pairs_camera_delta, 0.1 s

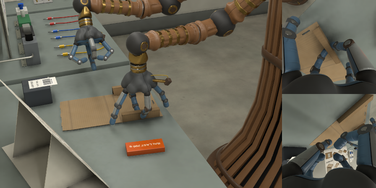R -203 -117 1780, 19 98 -10, 21 -14 -97, 11, tips 0 1 178, 31 0 134, 0 32 134, -31 0 134. L -2 70 1585, 4 88 48, 49 40 -77, 16, tips 0 18 177, 116 0 177, 0 -18 177, -119 0 176. Base. Camera 847, -4 -88 -47

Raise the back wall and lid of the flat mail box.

R: position x=+0 y=+0 z=+0 grip=+3 thumb thumb_x=+0 thumb_y=-2 thumb_z=+1 index index_x=+3 index_y=+0 index_z=-2 middle middle_x=+0 middle_y=+1 middle_z=-1 ring ring_x=-3 ring_y=+0 ring_z=-2 | L: rotation rx=-0.1 ry=+0.0 rz=-0.1 grip=-15 thumb thumb_x=+0 thumb_y=-10 thumb_z=-6 index index_x=+0 index_y=+0 index_z=+0 middle middle_x=+1 middle_y=+10 middle_z=-5 ring ring_x=+1 ring_y=+0 ring_z=+0 | base forward=+0 left=+0 turn_left=+0.0
